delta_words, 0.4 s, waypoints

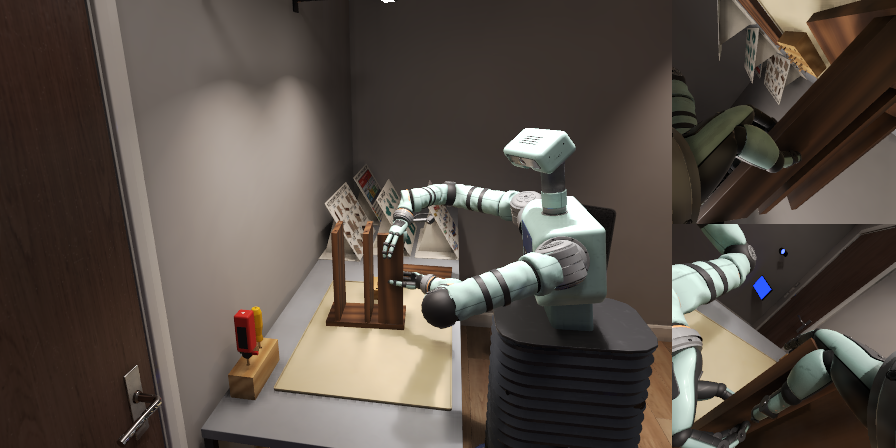R 160 554 1390, -18 95 -27, -50 -32 -80, 81, tips 13 -11 103, 18 89 104, 3 89 106. L 154 645 1412, -98 -1 18, -18 0 -98, 12, tips 14 -26 104, 16 -51 105, 5 -51 105. Base. Camera 821, -1 31 95, 100 4 0

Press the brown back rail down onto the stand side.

R left 2 down 10 tipright 1t500500501i500501500m500500500 L away 1 tipaway 0 close 12t501490497i500506498m500503499 B500500500
